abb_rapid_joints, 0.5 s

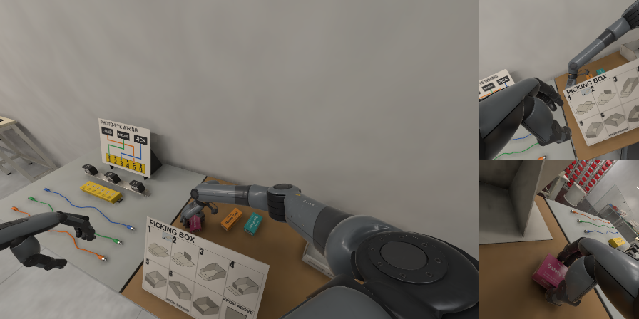R joints 52 20 -69 54 95 -45 -59, 589 1 21, 0 0 -100, 11 99 0, 50, tips 17 12 124, 26 79 125, 6 78 125, -16 80 121. L joints 116 117 -132 121 -52 45 147, 422 251 369, -16 -20 -97, -78 63 0, 43, tips 17 -17 123, 26 -76 125, 6 -76 124, -15 -77 121. Torso joints 844. Base. Camera 128 -35 759, 70 -31 -64, -41 -91 0
T_ROB_R: MoveAbsJ [52.4,20.3,-68.6,54.4,95.3,-44.5,-59.0], vmax, fine, tool0;
T_ROB_R: g_MoveTo 50.0;
T_ROB_R: Set_thumb [16.8,11.9,123.7];
T_ROB_R: Set_index [26.4,78.6,124.8];
T_ROB_R: Set_middle [5.6,78.2,124.6];
T_ROB_R: Set_ring [-15.5,79.9,121.3];
T_ROB_L: MoveAbsJ [115.8,116.9,-131.5,120.6,-51.6,44.8,146.7], vmax, fine, tool0;
T_ROB_L: g_MoveTo 43.1;
T_ROB_L: Set_thumb [16.8,-16.8,123.5];
T_ROB_L: Set_index [26.2,-76.2,124.7];
T_ROB_L: Set_middle [5.6,-76.5,124.5];
T_ROB_L: Set_ring [-15.3,-76.8,120.9];
Set_torso [843.7];
Set_base [0.0,0.0,0.0];

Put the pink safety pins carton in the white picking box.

T_ROB_R: g_MoveTo 31.0;
T_ROB_R: Set_thumb [17.7,28.5,121.8];
T_ROB_R: Set_index [26.2,70.3,123.9];
T_ROB_R: Set_middle [5.6,73.8,123.8];
T_ROB_R: Set_ring [-14.3,71.6,121.3];
T_ROB_L: g_MoveTo 42.9;
T_ROB_L: Set_thumb [16.9,-17.2,123.4];
T_ROB_L: Set_index [26.6,-76.4,124.4];
T_ROB_L: Set_middle [5.6,-76.5,124.4];
T_ROB_L: Set_ring [-15.4,-76.8,120.9];
Set_base [0.2,0.0,0.0];
